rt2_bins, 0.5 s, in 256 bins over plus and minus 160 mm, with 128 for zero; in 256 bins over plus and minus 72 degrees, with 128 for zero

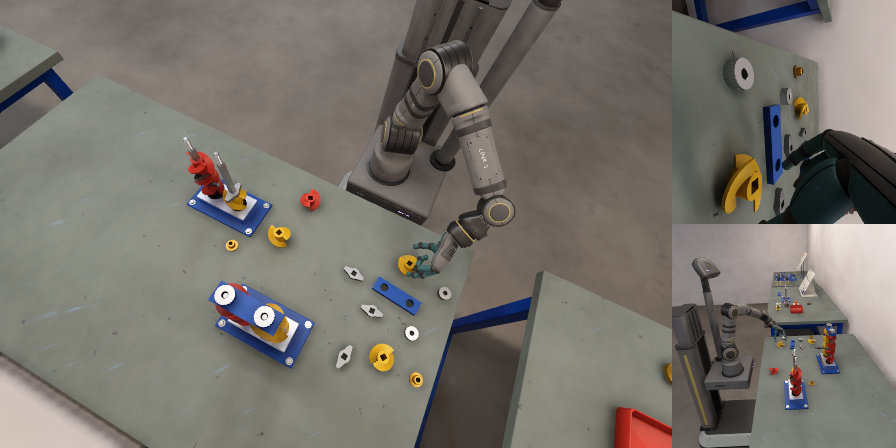R 393 168 812, 8 -61 -79, 99 13 -1, 42, tips 13 2 105, 13 76 106, 6 37 62. Base. Camera 707 47 1502, -41 -12 -90, -44 90 8

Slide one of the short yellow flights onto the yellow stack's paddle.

0 128 129 115 128 128 128 171 128 131 128 128 124 128 128 128 129 128 128 128
